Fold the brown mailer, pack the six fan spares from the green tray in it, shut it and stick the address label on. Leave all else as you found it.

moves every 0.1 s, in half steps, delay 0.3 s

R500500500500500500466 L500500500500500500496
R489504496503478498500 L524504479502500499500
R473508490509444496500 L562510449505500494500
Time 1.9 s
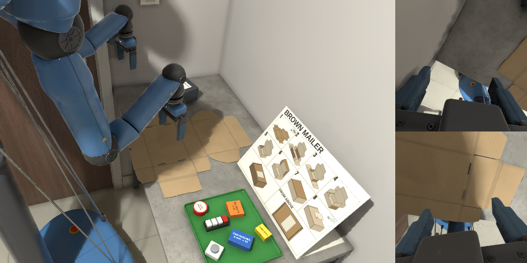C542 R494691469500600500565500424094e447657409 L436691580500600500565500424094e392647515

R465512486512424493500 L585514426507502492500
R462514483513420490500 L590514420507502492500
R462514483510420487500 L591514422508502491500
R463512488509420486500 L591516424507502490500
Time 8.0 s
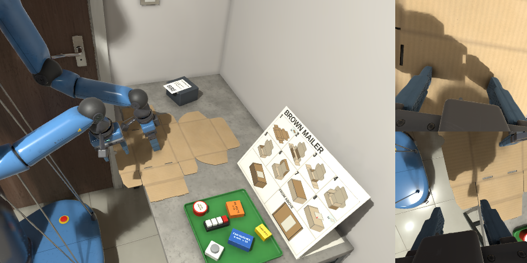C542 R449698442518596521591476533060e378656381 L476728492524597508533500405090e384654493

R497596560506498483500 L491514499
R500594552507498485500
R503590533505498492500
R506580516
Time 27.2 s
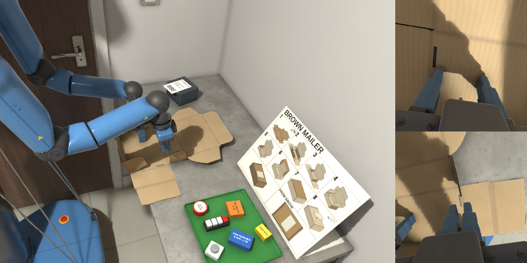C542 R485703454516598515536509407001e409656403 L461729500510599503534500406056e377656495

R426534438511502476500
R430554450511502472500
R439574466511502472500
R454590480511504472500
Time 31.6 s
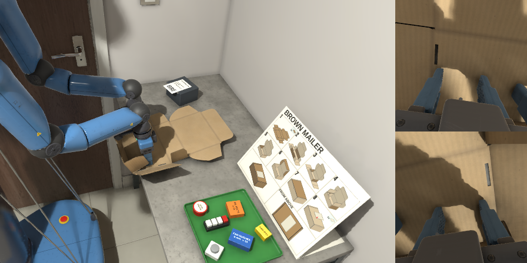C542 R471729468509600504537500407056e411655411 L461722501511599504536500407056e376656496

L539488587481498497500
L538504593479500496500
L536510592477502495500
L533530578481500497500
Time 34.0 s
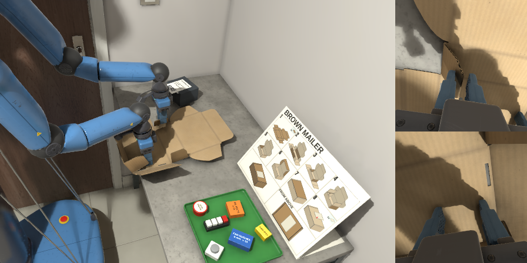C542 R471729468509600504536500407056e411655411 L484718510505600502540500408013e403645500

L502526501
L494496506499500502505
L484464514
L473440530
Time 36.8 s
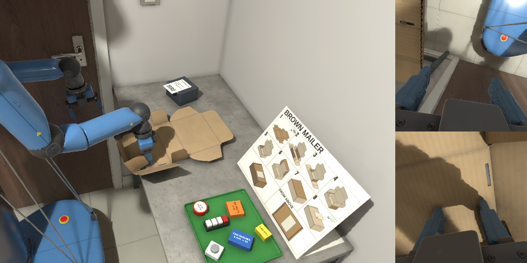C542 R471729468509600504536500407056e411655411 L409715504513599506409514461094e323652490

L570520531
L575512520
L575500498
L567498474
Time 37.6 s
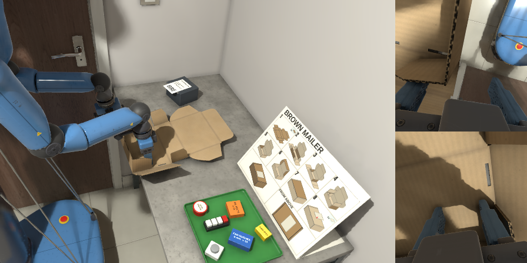C542 R471729468509600504536500407056e411655411 L435726504513599506409514460094e349658494

L509502475500502500460
L508500495499500497460
L509500501
L509500501501500498460
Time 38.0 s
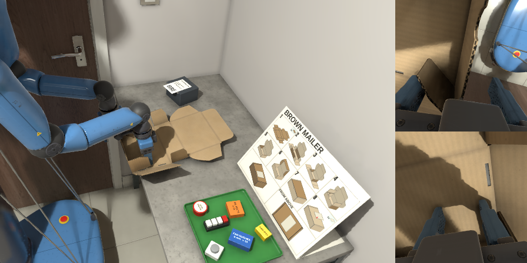C542 R471729468509600504536500407056e411655411 L439726494513599506409515461094e352658495

L507500500501500498460
L507498500500500500460
L507498500500500500460
L507500500501500498490
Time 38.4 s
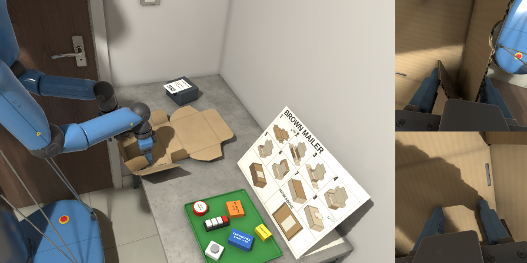C542 R471729468509600504536500407056e411655411 L440725493515599507410517461052e352658495

L506502502500500500477
L504502500
hold
L504502500500500500510
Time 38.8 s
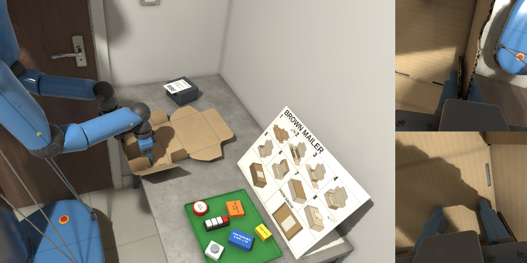C542 R471729468509600504536500407056e411655411 L441725493516598507410518461015e352658495

hold
hold
L502502501
L499482502499502502526
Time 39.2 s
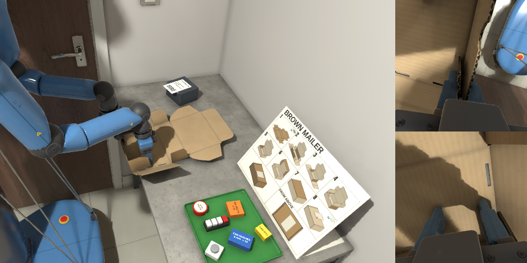C542 R471729468509600504536500407056e411655411 L441725493516598507410518461014e353658495

L496444502
L491418503
L491412503
L495434504
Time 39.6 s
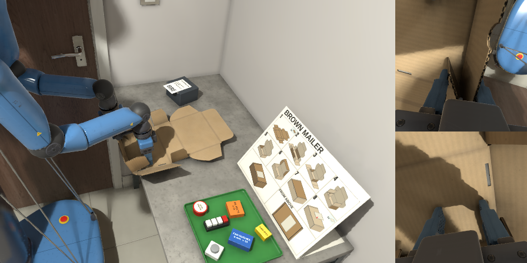C542 R471729468509600504536500407056e411655411 L440719493516598507410518461040e351658495

L501472503
L503496502
hold
hold
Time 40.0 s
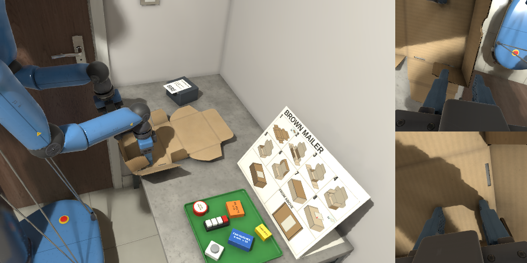C542 R471729468509600504536500407056e411655411 L438705494516598507409518461040e350658495

hold
hold
L508502503
hold
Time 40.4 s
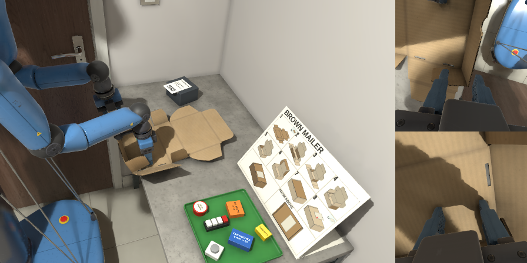C542 R471729468509600504536500407056e411655411 L438705494516598507409517461040e350658495

L506502502
hold
hold
L478500526494466487460
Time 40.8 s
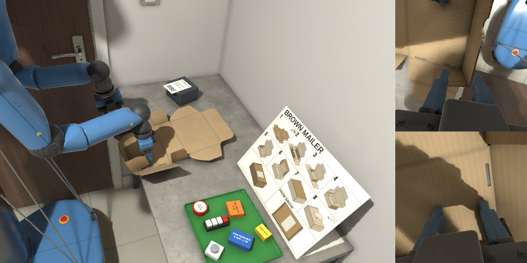C542 R471729468509600504536500407056e411655411 L439705494516598507409517461040e351658495

L454498549487432475500
L448502552485422471500
L457510548482422472500
L471522541478424472500
L481534533476426470500
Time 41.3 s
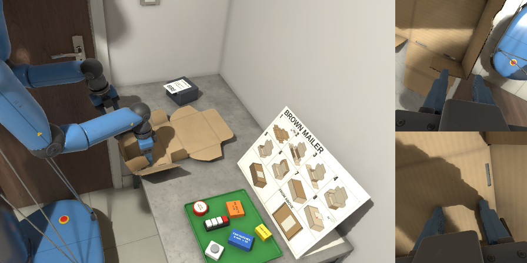C542 R471729468509600504536500407056e411655411 L432704500526596508430524433028e335656494

L490544527472426470500
L497550524469426471500
L500558522467430470500
L506570520469436466500
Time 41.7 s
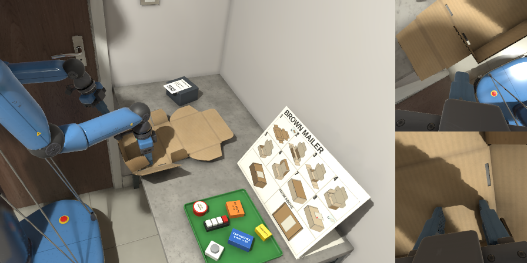C542 R471729468509600504536500407056e411655411 L425710508541590511485519403000e322651489

L517588518482458469500
L528596516496482473500
L545574519502494482500
L553540522504498491500
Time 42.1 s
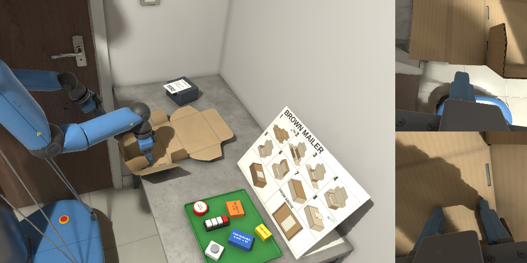C542 R471729468509600504536500407056e411655411 L425724513556581515536493407000e321650486

L535498520498500496500
L513464513491500496500
L508444503483500496500
L514434490478502498500
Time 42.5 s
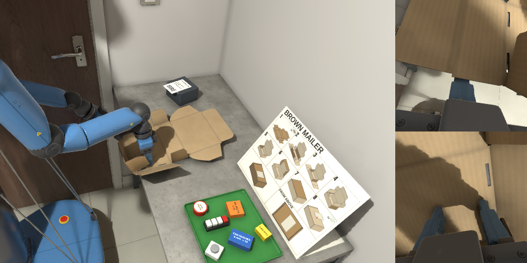C542 R471729468509600504536500407056e411655411 L434737517565574519540488409000e329654487

L523434472477502495500
L530442457479502491500
L533458448483502494500
L533476445485502497500
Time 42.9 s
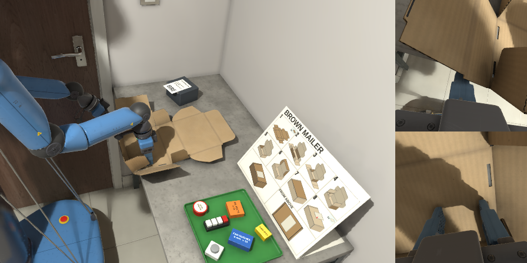C542 R472729469510599504536500407056e411655411 L435724516566574508539475412000e327652483

L523488465
R496522495 L511492490
L484500521503504507500
L457500544507506519500
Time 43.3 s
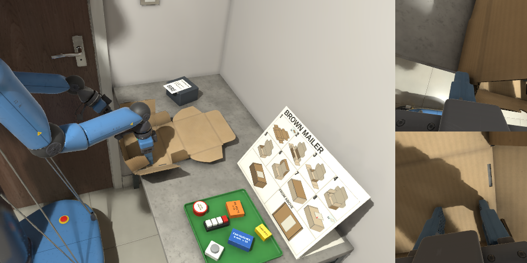C542 R472728469510599504536500407055e411655411 L440717506568573499538464415000e326652487

L445486534507508533500
L455466511509512541540
L478458505516524541540
L505458503523538538540
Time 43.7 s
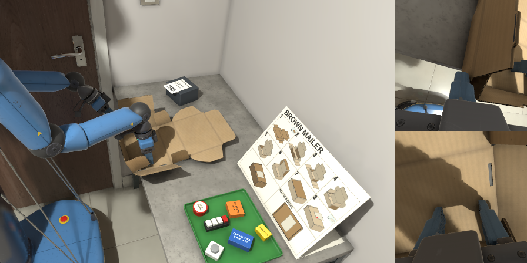C542 R472729469510599504536500407055e411655411 L434716511561579500538470413000e326652483

L532462502528552534540
L552466500528564530540
L563470502525570528540
L567476507522572528540
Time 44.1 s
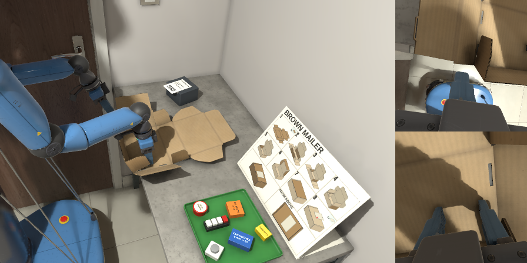C542 R472729469510599504536500407055e411655411 L431707512536593502523493403010e336656489

L573486511516572527540
L580498516510574525533
L589512524504574524500
L593520529498574522500
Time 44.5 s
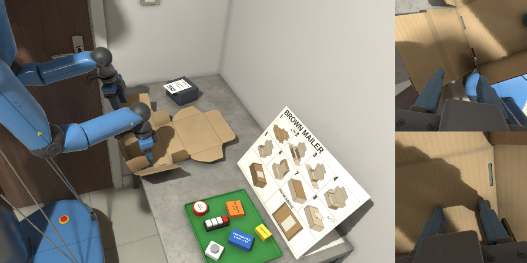C542 R472729469510599504536500407055e411655411 L444701513518598505469511405068e360658496

L593524529494572520500
L587522527494568517500
L556514517495544511500
L520506506
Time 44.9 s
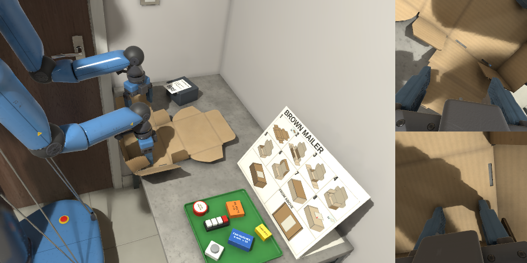C542 R472729469510599504536500407055e411655411 L464704518502600501422502438094e389652502

hold
hold
hold
L503502502
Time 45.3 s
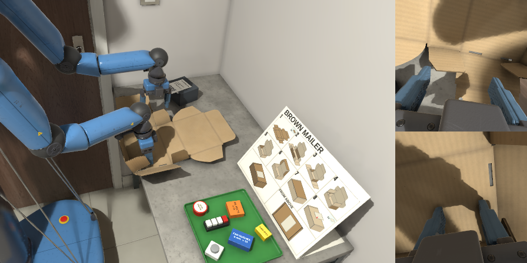C542 R472729469509599504536500407055e411655411 L473706521494600498408494461094e399647504

L509512501500502500500
L517530499500506500500
L516536498500506500500
L504524498500504500500
